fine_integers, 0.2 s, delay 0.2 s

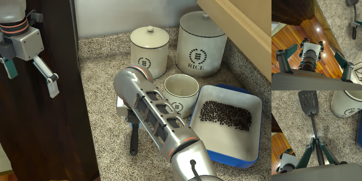R 580 -266 52, 29 15 -94, 45 -90 0, 17. L 418 -30 233, 0 0 -100, 0 -100 0, 144. Camera 40 -581 766, 64 37 -67, 50 -86 0
58040,-26574,5168,-29439,-6929,-4987,1721,41802,-3047,23334,31406,41,8,14394

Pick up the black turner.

58967,-26300,2469,-29339,-7052,-5150,90,41766,-3036,23325,31398,39,-5,14400
